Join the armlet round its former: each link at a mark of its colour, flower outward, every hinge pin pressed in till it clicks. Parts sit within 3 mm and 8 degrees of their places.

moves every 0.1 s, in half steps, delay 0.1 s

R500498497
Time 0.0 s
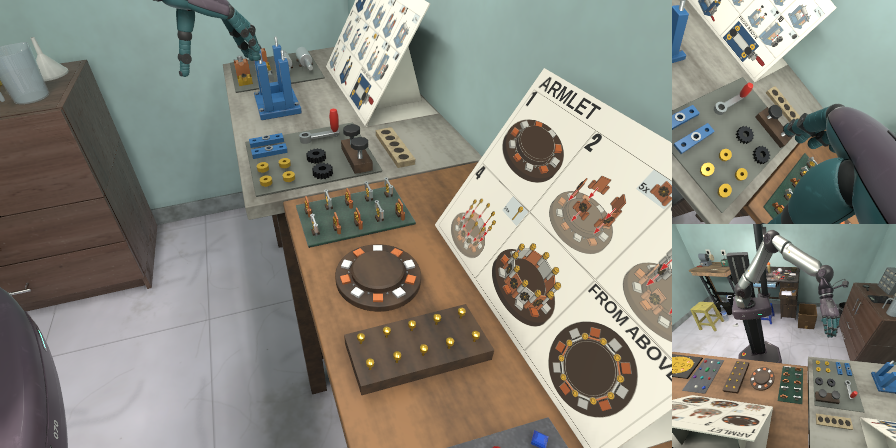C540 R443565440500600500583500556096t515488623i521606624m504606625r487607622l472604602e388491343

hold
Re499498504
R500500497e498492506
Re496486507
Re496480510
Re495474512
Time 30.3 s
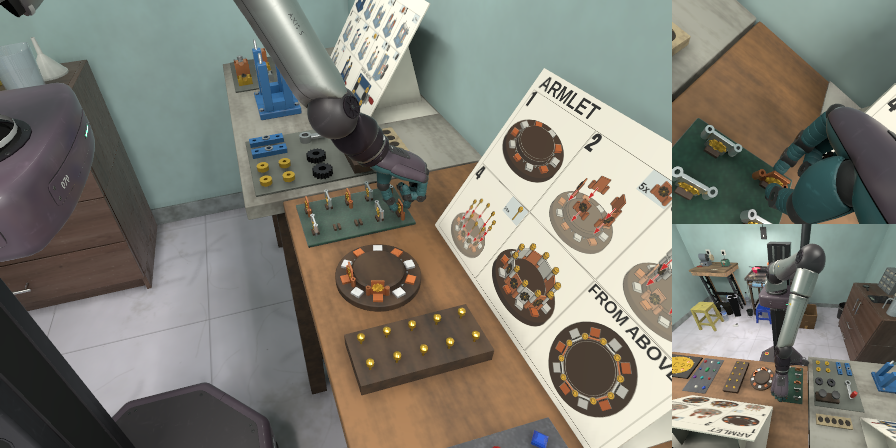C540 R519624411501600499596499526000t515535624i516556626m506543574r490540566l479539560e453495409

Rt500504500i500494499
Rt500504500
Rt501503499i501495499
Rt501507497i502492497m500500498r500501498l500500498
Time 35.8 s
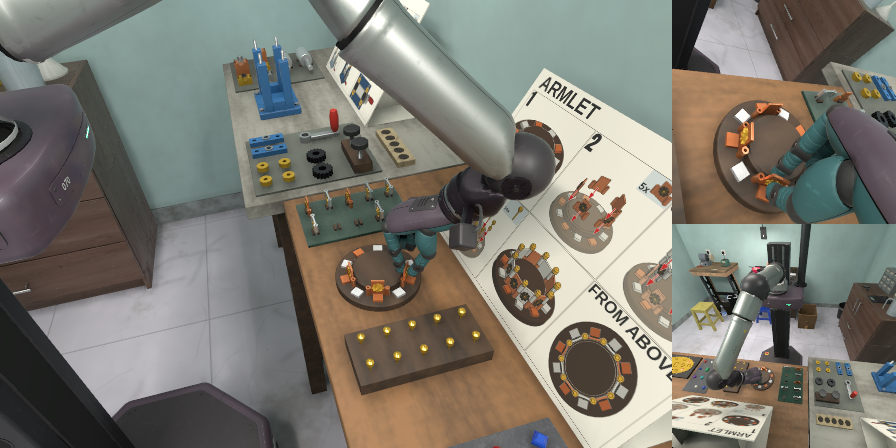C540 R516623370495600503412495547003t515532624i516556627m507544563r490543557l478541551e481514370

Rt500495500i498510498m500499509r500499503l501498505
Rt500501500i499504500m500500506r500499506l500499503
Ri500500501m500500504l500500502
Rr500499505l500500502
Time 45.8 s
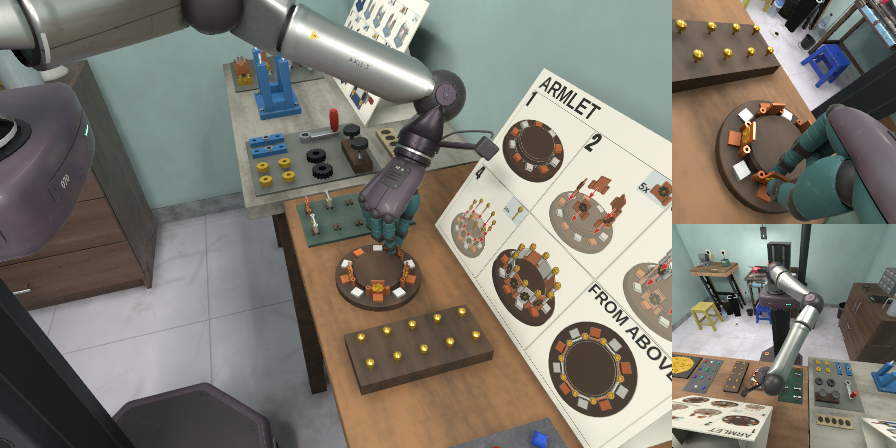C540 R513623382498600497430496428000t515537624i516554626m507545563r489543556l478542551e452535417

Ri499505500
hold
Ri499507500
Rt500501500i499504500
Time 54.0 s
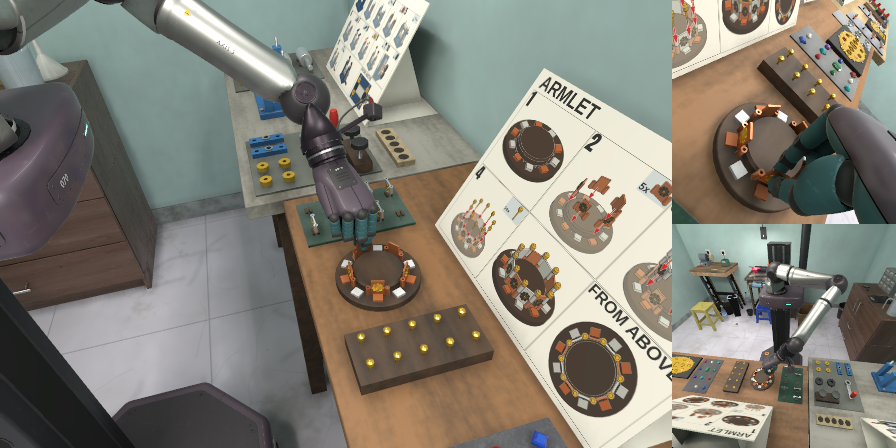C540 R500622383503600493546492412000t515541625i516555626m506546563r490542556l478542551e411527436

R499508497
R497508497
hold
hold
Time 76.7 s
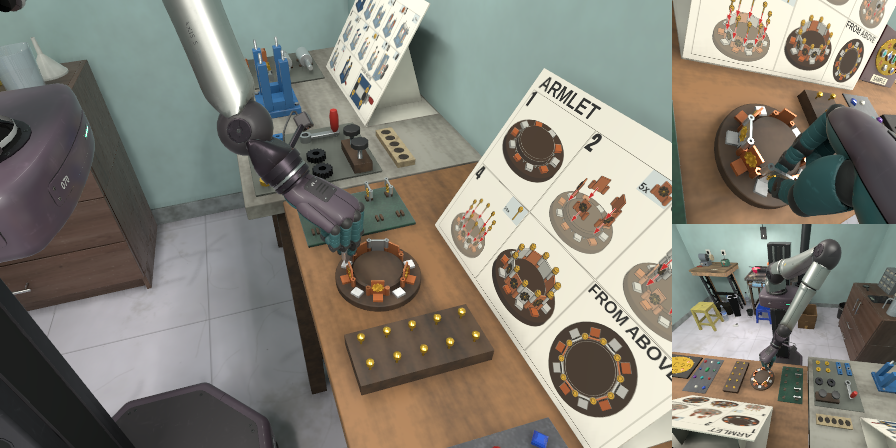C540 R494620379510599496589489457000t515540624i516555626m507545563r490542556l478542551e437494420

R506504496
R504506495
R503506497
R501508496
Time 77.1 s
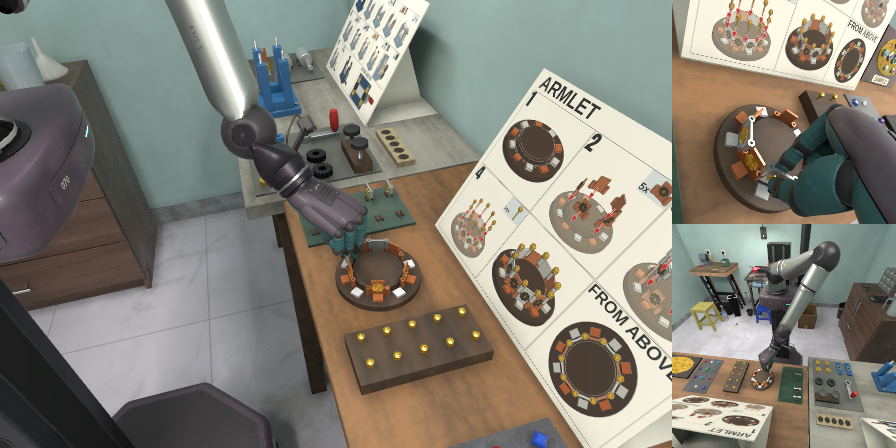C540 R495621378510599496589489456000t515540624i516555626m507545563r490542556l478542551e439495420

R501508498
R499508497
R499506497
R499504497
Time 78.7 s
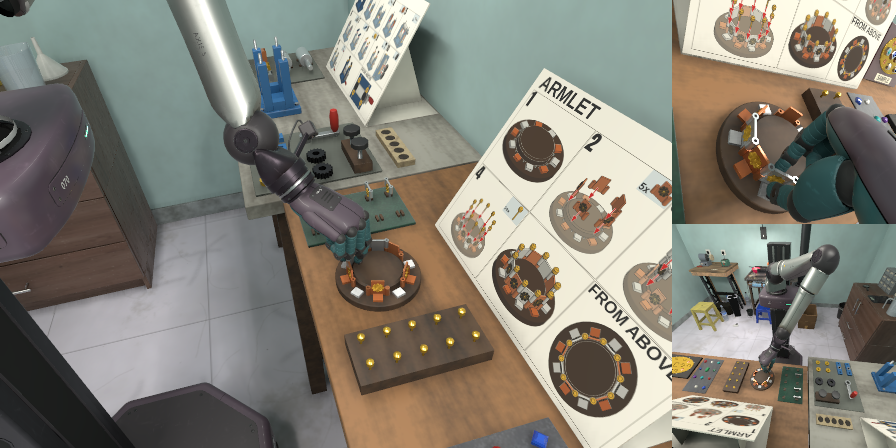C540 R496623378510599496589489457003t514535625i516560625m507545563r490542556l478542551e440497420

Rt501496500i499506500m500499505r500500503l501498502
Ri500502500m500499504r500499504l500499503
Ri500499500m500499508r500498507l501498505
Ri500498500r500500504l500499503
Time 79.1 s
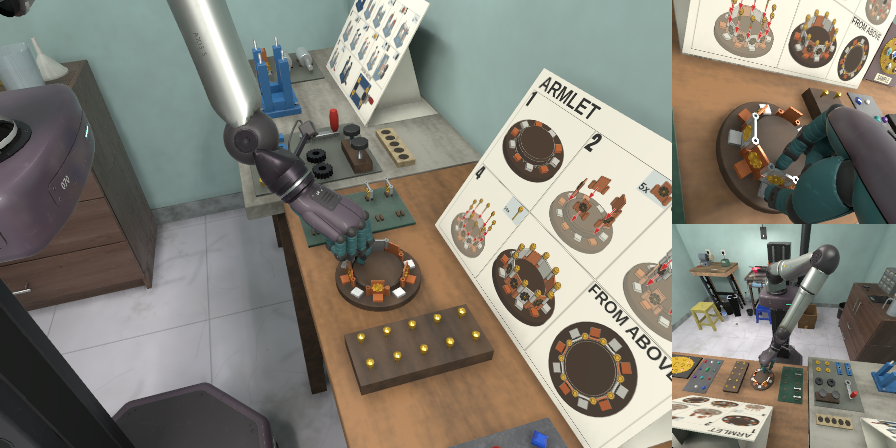C540 R496623378510599496589489457007t515532625i515564625m507543568r490541560l478540554e440497420

Rt500497500i500501500m499501504r500500504l501498503
Rm499500502l501499503
Rm500500502r500500502
Rm500500502r500500502
R499492497l500500501
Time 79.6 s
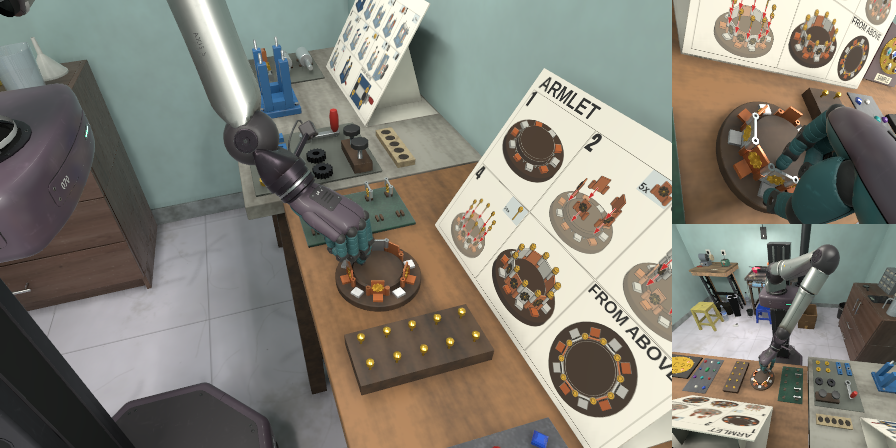C540 R496623378510599496589489457010t515529625i515565625m506543573r490541565l479539558e440497420

R499482497r500499501
R497468503500498500500
R495454513500492500500
R488452540501478503500
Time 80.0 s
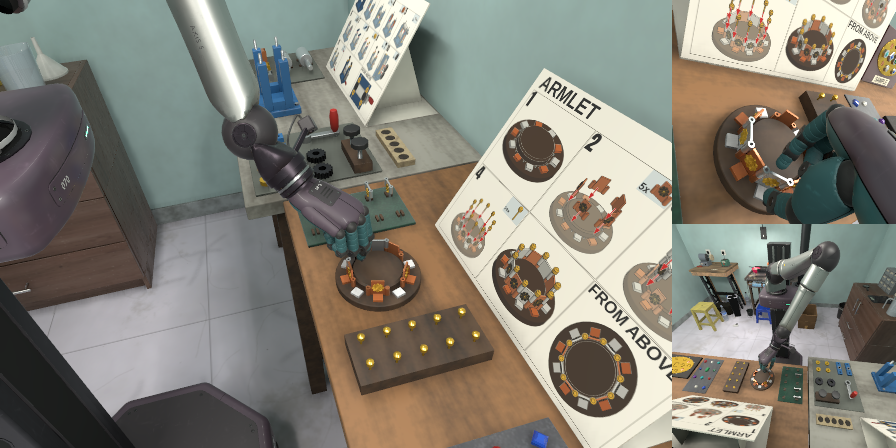C540 R495619379510599496590489458011t515529625i515565625m506544574r490540566l479539559e438493419

R480464576502460505500
R471480615501442509500e472454489
R463492645502428512500e476462490
R461504657502422512500e484472491
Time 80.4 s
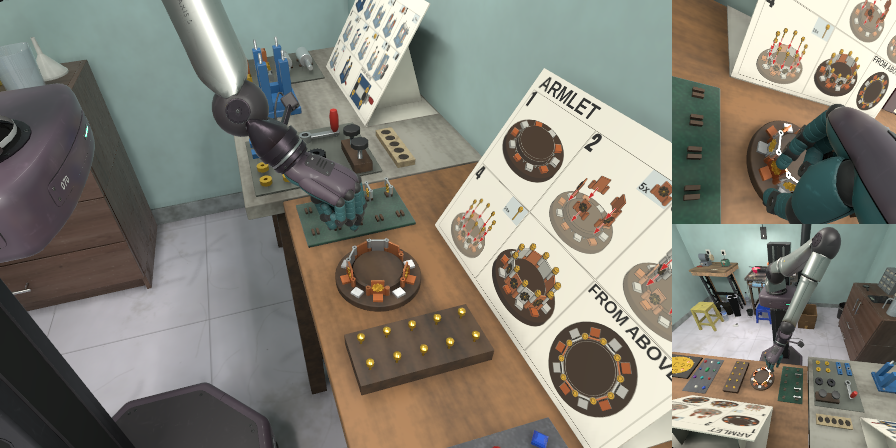C540 R492615395506600498598494484011t515529625i515565625m506544574r490540566l479539559e433485418

R462516653500424511500e499486493
R469520625501438509500e507498494
R478516586500456506500
R487510549500474504500
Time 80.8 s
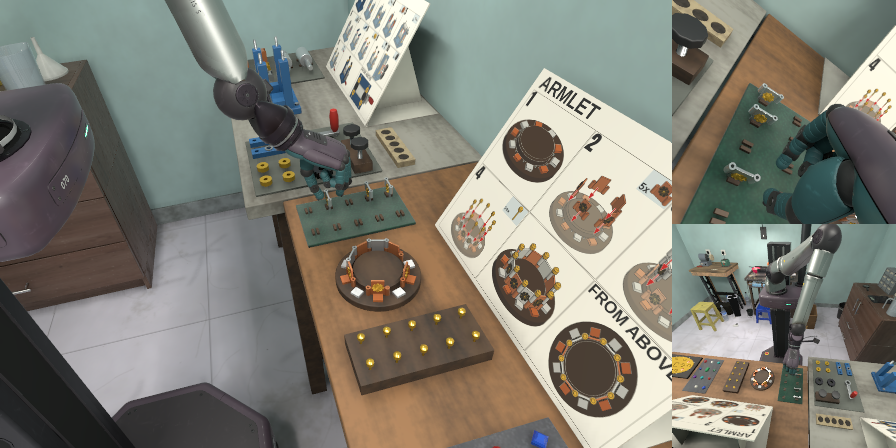C540 R487618417501600499598499520011t515529625i515565625m506544574r490540566l479539559e432483417

hold
hold
hold
hold
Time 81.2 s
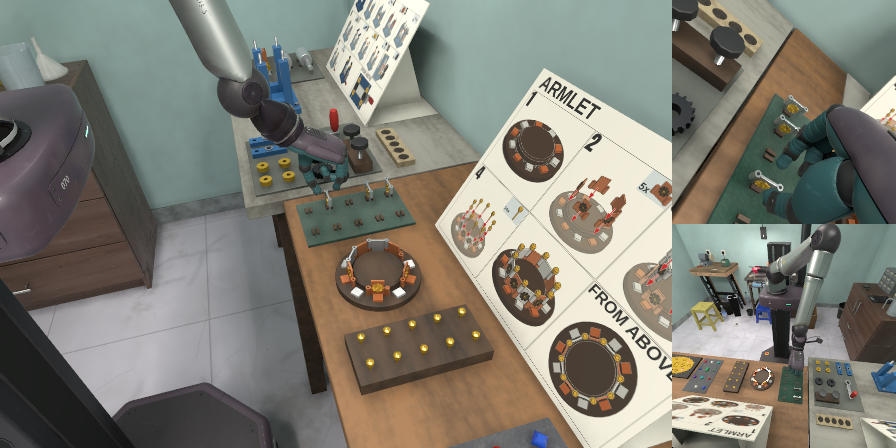C540 R486618419500600499597500525011t515529625i515565625m506544574r490540566l479539559e433483417

R499508497
R499518497
R499526497502502501500
R499526497
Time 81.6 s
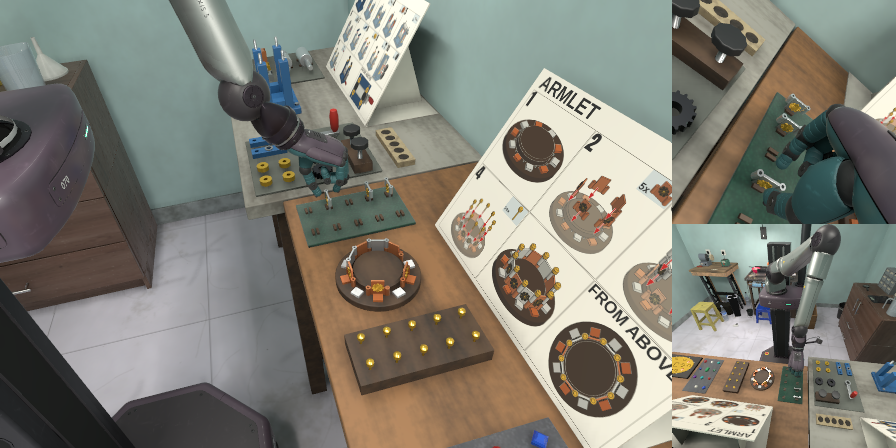C540 R486621419500600500597500525011t515529625i515565625m506544574r490540566l479539559e434485417

R499522497
R500518496
hold
R501506498t500506500i500495500
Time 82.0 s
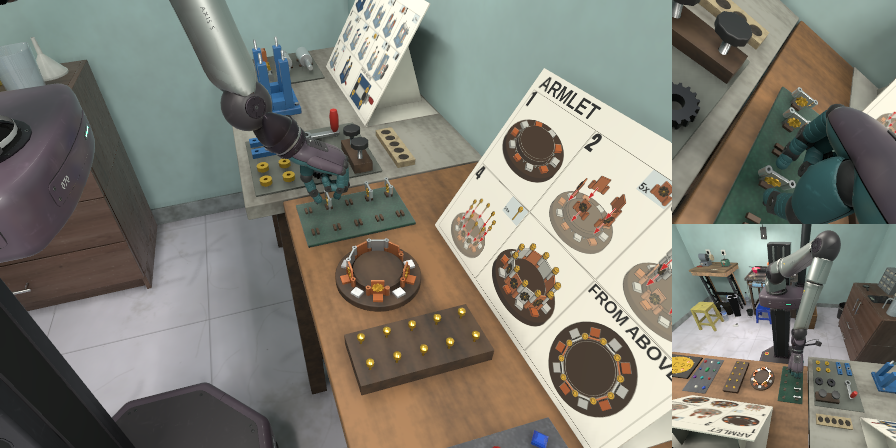C540 R486624419500600500597500525011t515529625i515565625m506544574r490540566l479539559e436488418

hold
Rt500506500i500495500
Rt500506500i501494500
Rt500506500i501495500
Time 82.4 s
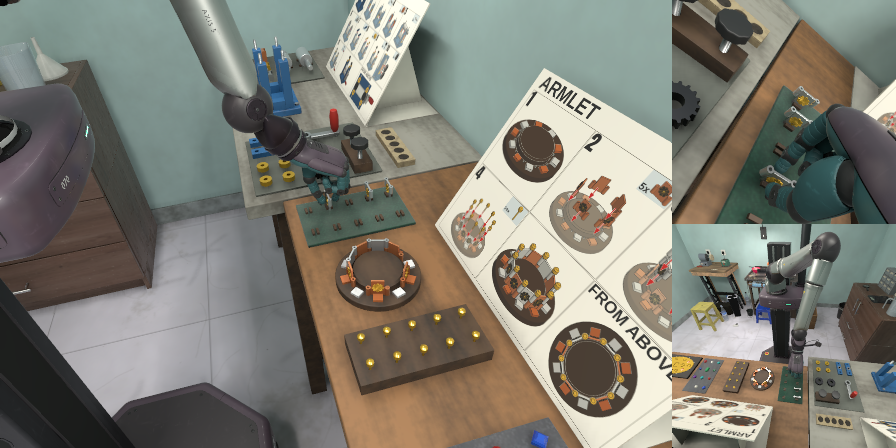C540 R486625419500600500597500525000t515536625i516559626m506544574r490540566l479539559e436489418

Rt500506500i501494500
R499498497t500505500i501494500
R499488497t500505498i500496498
R498476495t501509496i501492496m500500498r500500498l500501499
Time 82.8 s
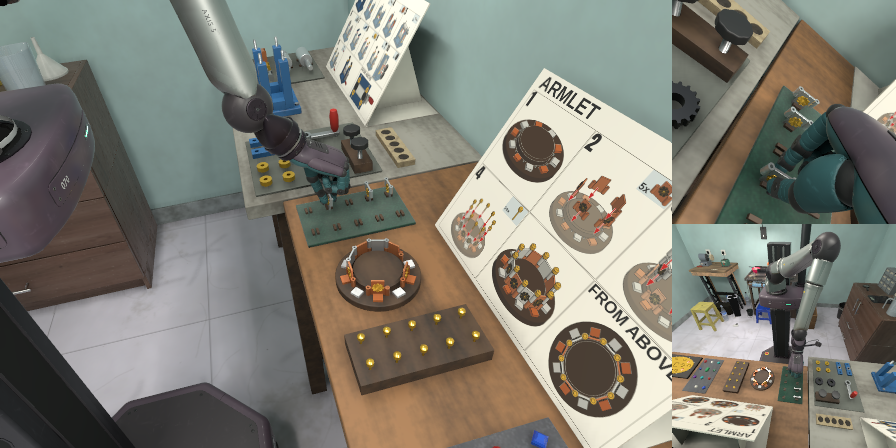C540 R486624419500600500597500525000t515539626i516555627m506544574r490540566l479539559e436489418

R500450489501498498500t502514494i502488494m500500497r500500497l501500497
R503428475501494498500t501513495m500500497r500500497l501501497
R512428442501486498500t501512496i502488496m500500497r500500497
R519442409501476498500i502489496m500500497r500500497l501501498
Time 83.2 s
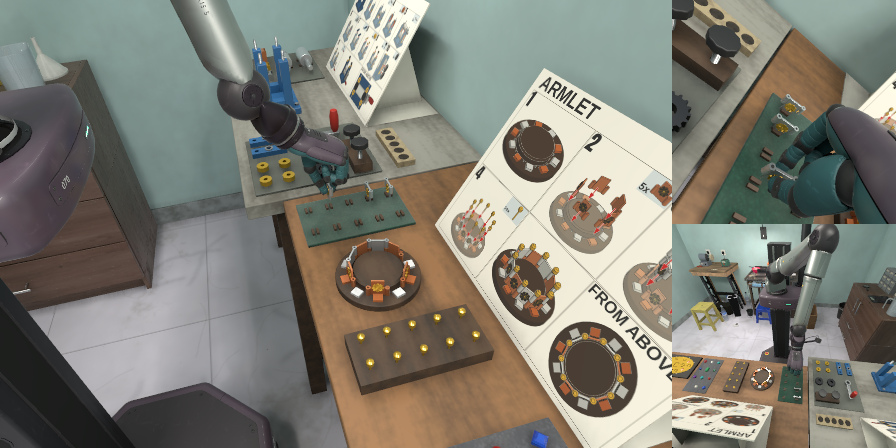C540 R487615416501600500596499527000t515541624i516555625m506544570r490540563l479540556e436480412

R528466371501466496500i502488496m500500497r500500497l500500498
R532482349504460495500e620482361
R531492336506456496500m500500497r500501497l500500498e621498350
R531498331506454496500
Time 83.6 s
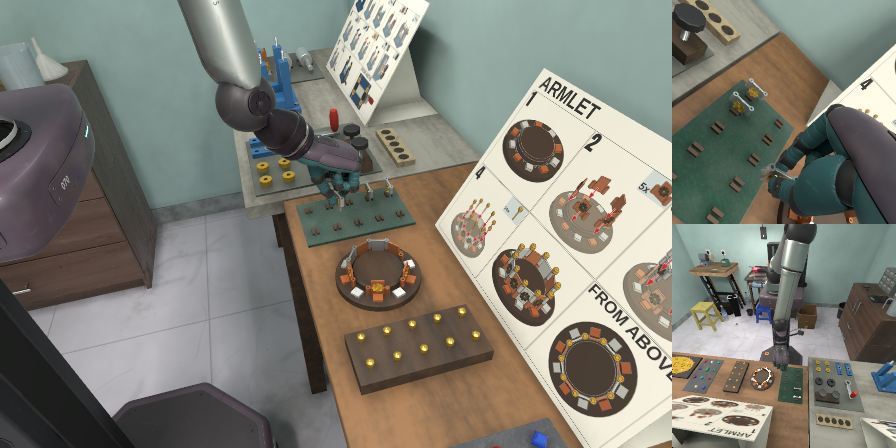C540 R492611394503600501589497546000t515541624i516555626m506544567r490540559l479540554e453475392

R530500335505454498500m500500497r500501497l500501498
R527506347505458498500
R519522376504468500500m500501498r500501498l500501499
R512538412503478499500
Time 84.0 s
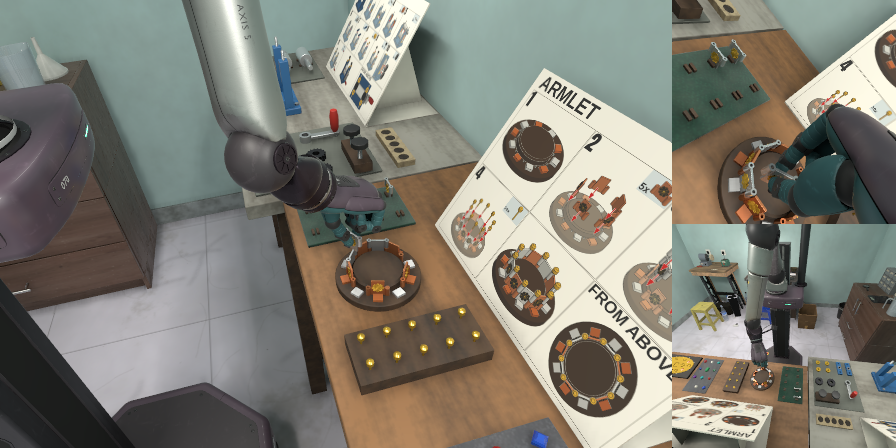C540 R497612370504600505575494565000t515541624i516555626m506544564r490541557l478541552e467478369

R505542450502486501500
R501536477t502512496m500500499r500502499l500501499
R499524491
hold
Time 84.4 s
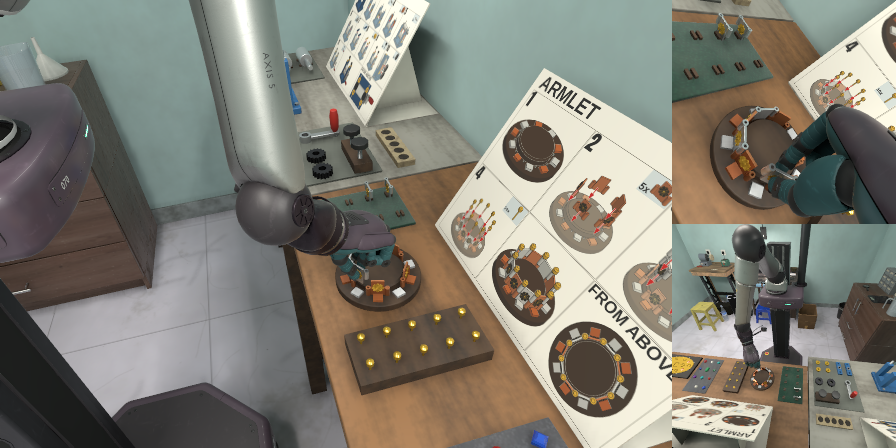C540 R498618364503600506571494570000t515540624i516555626m506545563r490543555l478542551e472485364

hold
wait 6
R496498500500498500500
R494500500500496500500
R494502500
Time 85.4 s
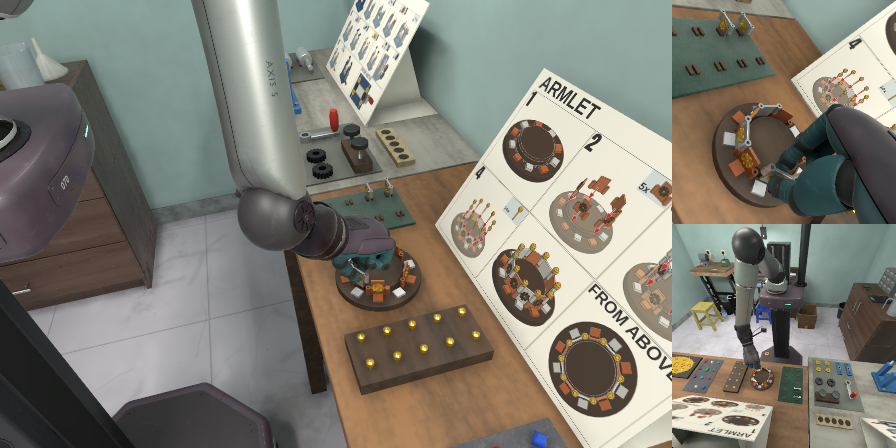C540 R498619364503600506571494570000t515541624i516555626m506545563r490544555l478542550e472485364

R496504499
R498508499
R499510502
R501510503
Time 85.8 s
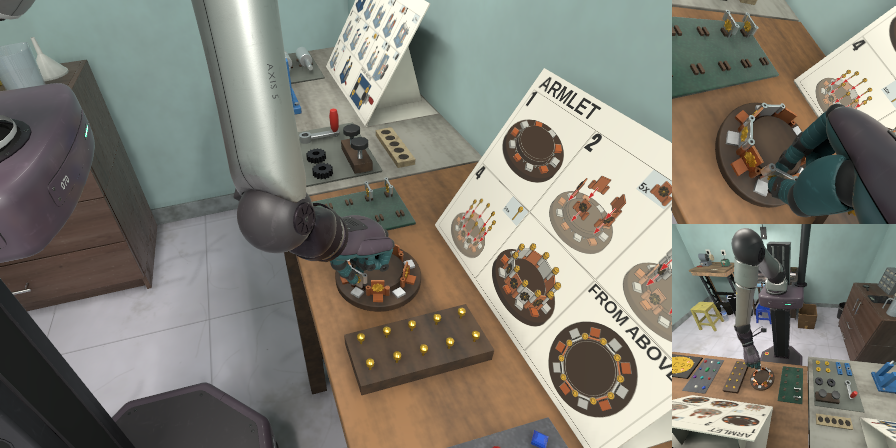C540 R497620364503600506570494571000t515541624i516555626m506545563r490544555l478542550e473487364

R503506503
R502504505
R502504505
R502506505
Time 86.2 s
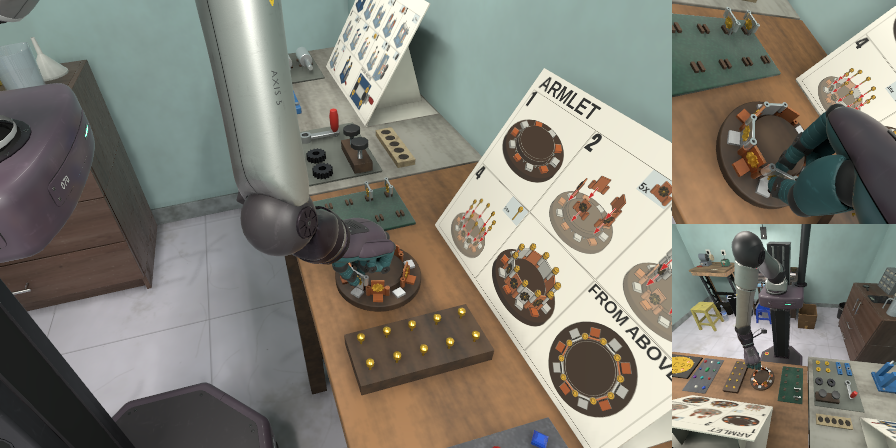C540 R498621365503600506570494571000t515541624i516555626m506545563r490544555l478542550e473488364

R501506503
R501508503e503510510
R500508500
R500508500t503511496
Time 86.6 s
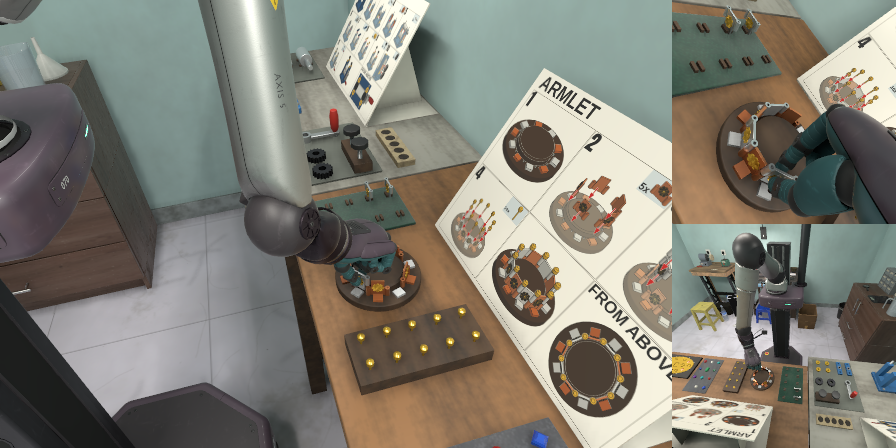C540 R499622365503600506570494571000t515540624i516555626m506545563r490544555l478542550e474489365

R498506499
R498504499
hold
hold
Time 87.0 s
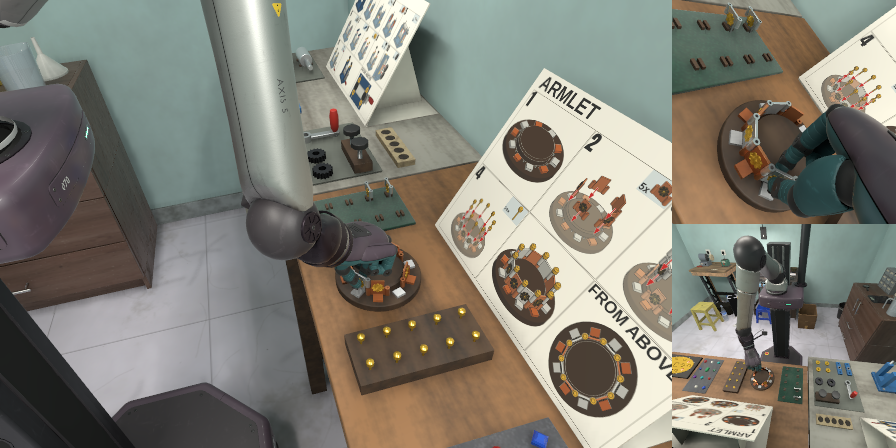C540 R499623365503600506570493571000t515540624i517555626m506545563r490544555l478542550e474490365

hold
Rt502509497i501492497
Rt501503499i501497499
Rt500499500i500501500
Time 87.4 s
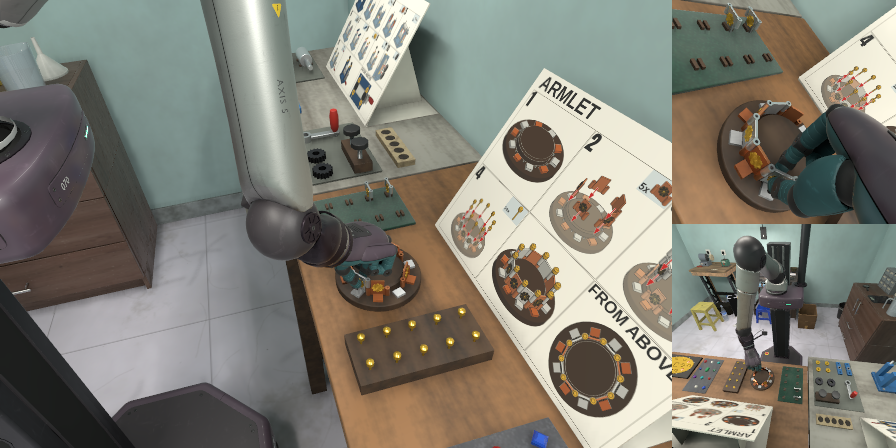C540 R499623365504600506570493571000t515540624i516554625m506545563r490544555l478542550e474490365

Rt500498500i500502500
Rt500500499
Rt500499500i499503500
Rt500498500i499504500
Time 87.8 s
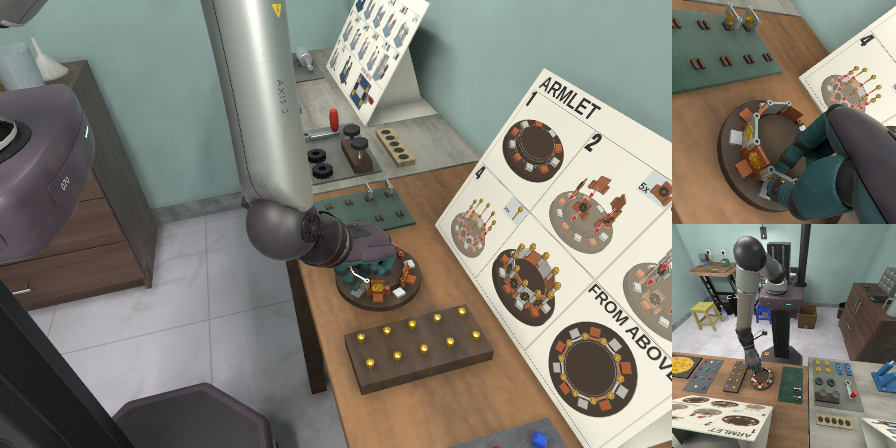C540 R499623365503600506570493571000t515537624i517555625m506545563r490544555l478542550e474490365

Ri499505501
Rt500495500i499509501m500500502r500499501l500499501
Ri499509501r500497503l501497503
Ri499509501m500499507r500498504l500499504
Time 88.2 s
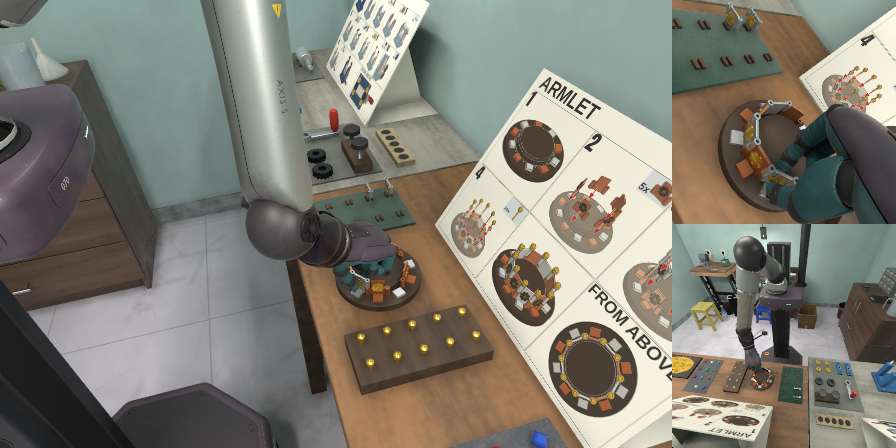C540 R499623365503600506570494571004t515533625i516560625m506545564r490543556l478541551e474490365

Ri499506500m500499504r499500506l500500505
Rt501497500i499507500m500499506r500499506l501499505
Ri499505500m500500505
R498498499t500498500m500500505r500499503l501499503
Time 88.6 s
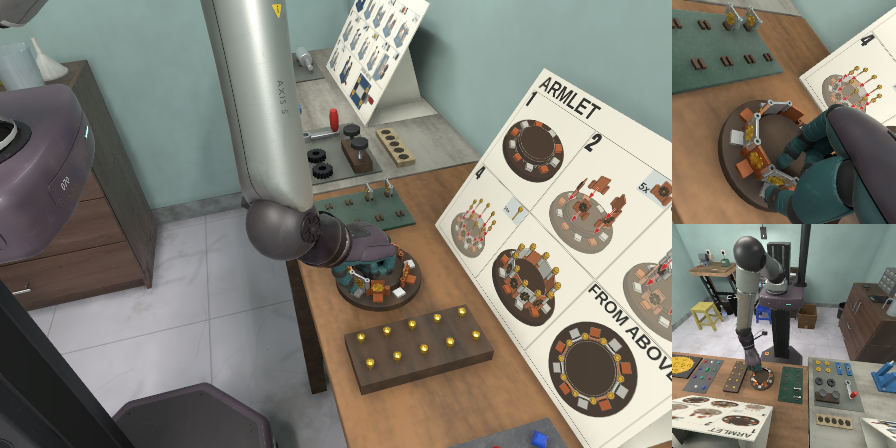C540 R499623365503600506570494571011t515530625i515568625m506543571r490541563l478539557e474490365

R498490499i499501500m500500502r500500502
R498480499i500499500m500500501
R499464504498502499500i500496500
R501452513498504499500i501495500
